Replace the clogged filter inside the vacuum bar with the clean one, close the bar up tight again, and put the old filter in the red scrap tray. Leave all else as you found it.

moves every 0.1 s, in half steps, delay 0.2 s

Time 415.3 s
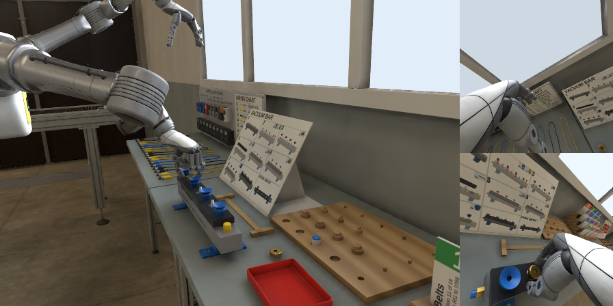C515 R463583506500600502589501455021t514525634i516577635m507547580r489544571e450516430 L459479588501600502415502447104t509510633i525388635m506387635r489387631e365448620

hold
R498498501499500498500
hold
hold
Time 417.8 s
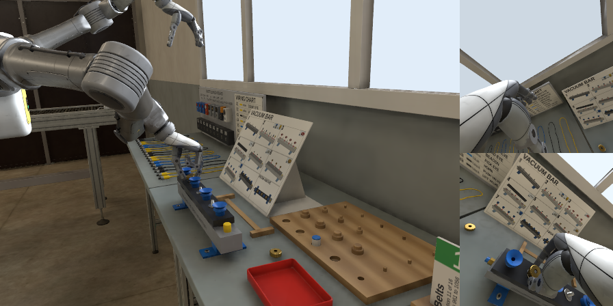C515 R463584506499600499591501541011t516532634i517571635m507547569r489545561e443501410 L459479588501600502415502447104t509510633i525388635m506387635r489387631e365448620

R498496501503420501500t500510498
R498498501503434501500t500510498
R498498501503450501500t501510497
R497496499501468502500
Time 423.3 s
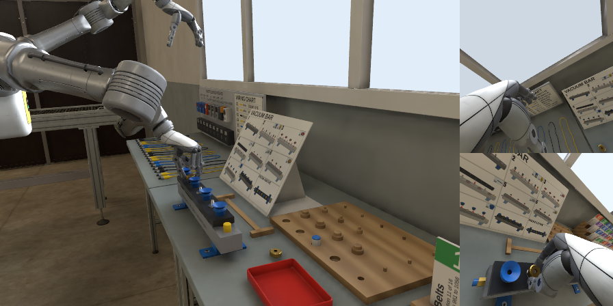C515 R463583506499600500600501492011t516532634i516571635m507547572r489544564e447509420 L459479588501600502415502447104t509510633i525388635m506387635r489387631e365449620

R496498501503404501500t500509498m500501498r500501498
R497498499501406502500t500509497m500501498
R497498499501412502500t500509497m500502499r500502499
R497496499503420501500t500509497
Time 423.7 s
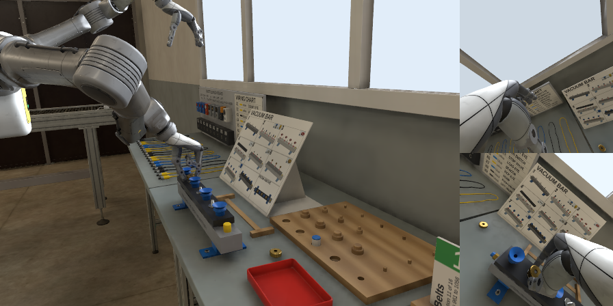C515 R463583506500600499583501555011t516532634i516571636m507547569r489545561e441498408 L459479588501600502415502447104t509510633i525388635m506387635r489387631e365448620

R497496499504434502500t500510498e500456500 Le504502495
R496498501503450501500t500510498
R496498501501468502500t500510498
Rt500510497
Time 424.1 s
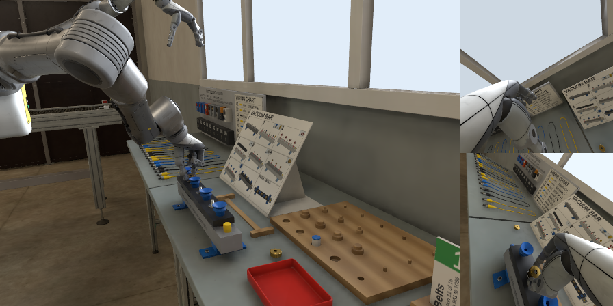C515 R463583506500600499544501590012t515531634i516570636m507549568r489547560e440489406 L459479588501600502415502447104t509510633i525388635m506387635r489387631e365448620

Rt500510497
R496498501500500500500t500510497
Rt500510498
Rt500505499i501494499
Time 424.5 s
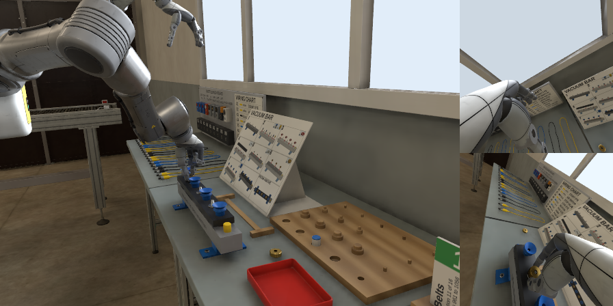C515 R463583506499600499535501594013t515531634i516571636m507549568r489547560e441488407 L459479588501600502415502447104t509510633i525388635m506387635r489387631e365448620

Rt500501500i500499500
Rt500499500i500501500
hold
Rt500499500i500501500
R498498501t500499500
Rt499495500i500505500
Rt499495500m500501504r500498505
Rm500498508r500497507
Rt500499500m499498508r500497507
Rm499498507r500499506
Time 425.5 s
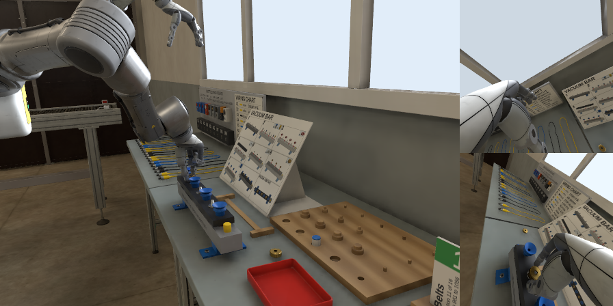C515 R463583506499600499535501594021t514525634i516576636m507549570r489545563e441488407 L459479588501600502415502447104t509510633i525388635m506387635r489387631e365448620

hold
R497498499500508500500
R497498499500520500500m500500502r500500501
R497498499500538500500r500500501
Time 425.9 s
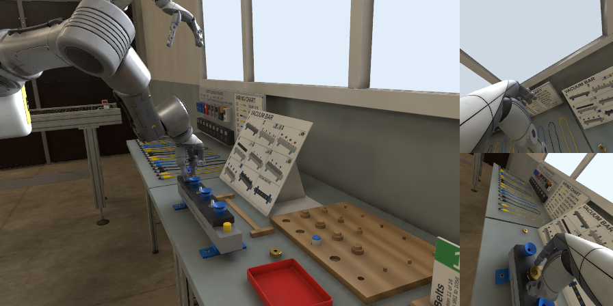C515 R463583506499600499535501594021t514525634i516577636m507547578r489543570e440488407 L459479588501600502415502447104t509510633i525388635m506387635r489387631e365448620

R497498502500556500500
R497498502499572498500
R497498502501582497500e515548521
R497498502501590497500
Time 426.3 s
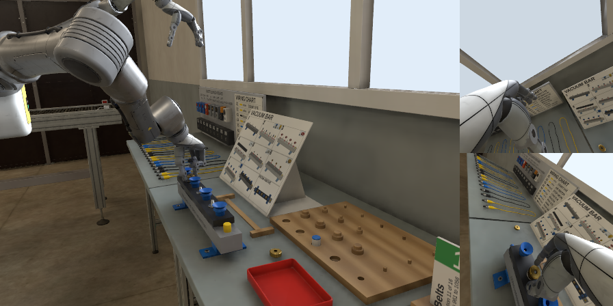C515 R463583506498600500562501578021t514525634i516577636m507546580r489543571e440495406 L459479588501600502415502447104t509510633i525388635m506387635r489387631e365448620

R497498502499594498500
R497500502497596499500e537560572
R497500502497594499500
R497498502496588498500
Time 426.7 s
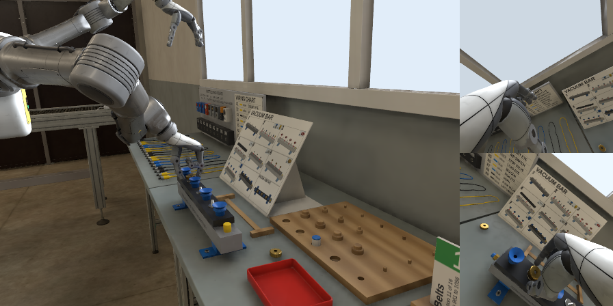C515 R463583507498600501597501526021t514525634i516577636m507546580r489543571e445506415 L459479588501600502415502447104t509510633i525388635m506387635r489387631e365448620

R496498501496578498500e525546575
R496498501497564499500
R496496501497550499500
R497498499496532501500
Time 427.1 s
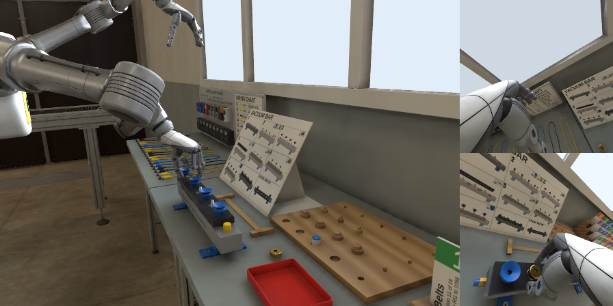C515 R463583507499600502595501467021t514525634i516577636m507546580r489543571e450515428 L459479588501600502415502447104t509510633i525388635m506387635r489387631e365448620

R498498501496516501500
hold
hold
hold
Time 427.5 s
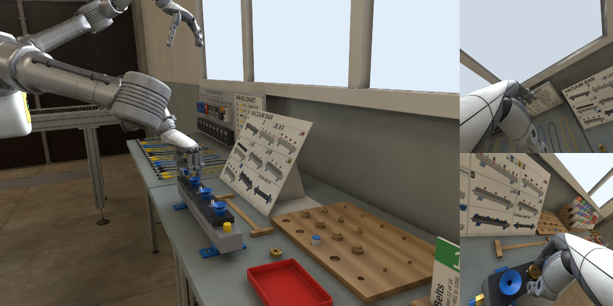C515 R463583507499600501586501449021t514525634i516577636m507546580r489543571e450518432 L459479588501600502415502447104t509510633i525388635m506387635r489387631e365448620

Rt500503500i500494499
Rt501505500i500493499
Ri500494500
Rt501504500i500501500
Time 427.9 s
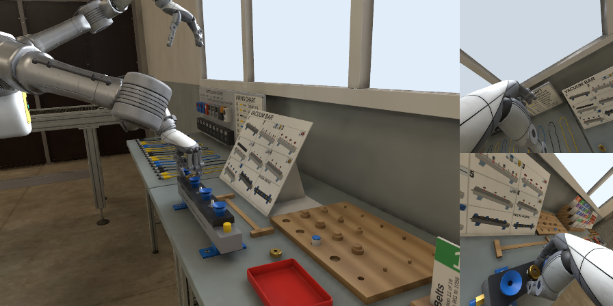C515 R463583507499600500586501449016t515527634i516573635m507546580r489543571e451518432 L459479588501600502415502447104t509510633i525388635m506387635r489387631e365448620

Rt501503500i500501500
R496498501t501503500
Rt501504500
Rt500502499i500496499
Rt500506498i501491498m500500497r500500497
Rt500506498
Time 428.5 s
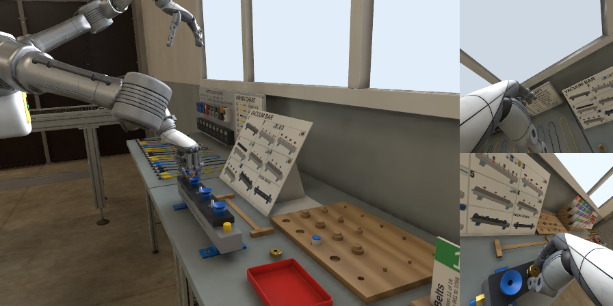C515 R463583507499600500586501449012t516532634i516573635m507547579r489543571e451518433 L459479588501600502415502447104t509510633i525388635m506387635r489387631e365448620

R497498499500492500500t500506498m500500496r500500497
R496498501500478500500t500507498m500500497r500500497
R496498501500460500500t500507498m500500497r500500497
R497498499502444499500t500507498i501492498m500500497r500500497e492466457
R497498499502430499500t500507499i501491498m500500497r500501497
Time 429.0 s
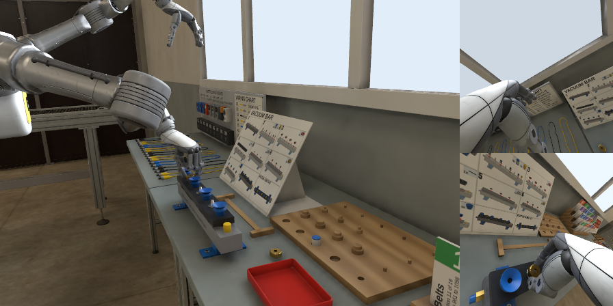C515 R463583507499600500593501462011t516533633i516572635m507547575r489543566e450516429 L459479588501600502415502447104t509510633i525388635m506387635r489387631e365448620

R497496499502418499500t500509498i501490498m500500497r500501497
R498496501501410502500t500509498m500500497r500501497
R497498502501404502500t501510498i502489498m500500497r500501497e467442431
R497498502503404501500t501510497m500501497
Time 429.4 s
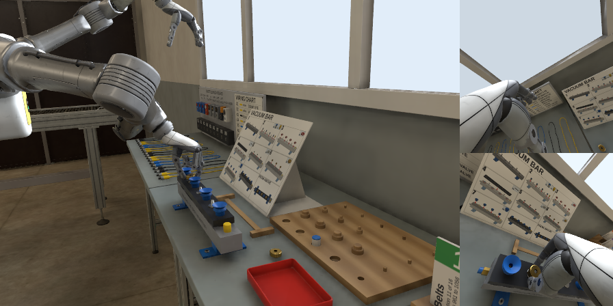C515 R463583506499600499599501516010t516533634i516571635m507547571r489545563e446507416 L459479588501600502415502447104t509510633i525388635m506387635r489387631e365449619

R498498501503406501500t500510497r500501499
R497498499503412501500t500511497m500501499r500502499
R497496499503420501500t500510497m500501499
R500498500504434502500t500511497e498456501
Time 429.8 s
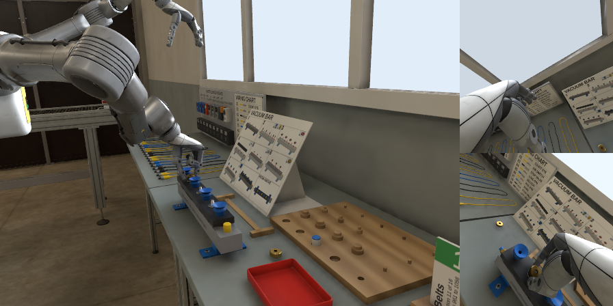C515 R463583506500600498568502573011t516532634i517571635m507548568r489546560e440496407 L459479588501600502415502447104t509510633i525388635m506387635r489387631e365448620

R498498501502450503500t500511497
R498496501501468502500t500510497
Rt500511497i501491497
Rt500511497
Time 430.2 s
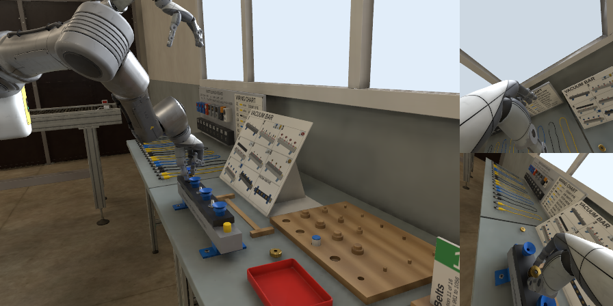C515 R463583506499600499536501593011t516532634i517570635m507549567r489547560e440488407 L459479588501600502415502447104t509510633i525388635m506387635r489387631e365449620

Rt501511497
Rt500512498
Rt501512498
Rt501512497
Rt500511497
Rt500511497
R498496504t500511497
Rt500511497
Rt500511497
Rt500508498i501494499
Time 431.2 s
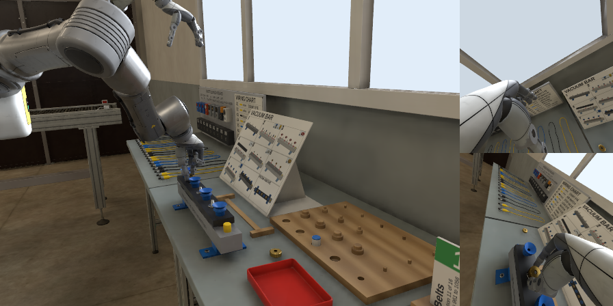C515 R463583506499600499535501594012t515531634i516570635m507549567r489547560e441488407 L459479588501600502415502447104t509510633i525388635m506387635r489387631e365449620

Rt500503499i500498499
Rt500499500i500501500
hold
R497498499i500501500
Rt500500499i500502500
Rt500498500i500504500
Rt499496500i500504500
Ri500502500
Ri500501500m500499505r500498505
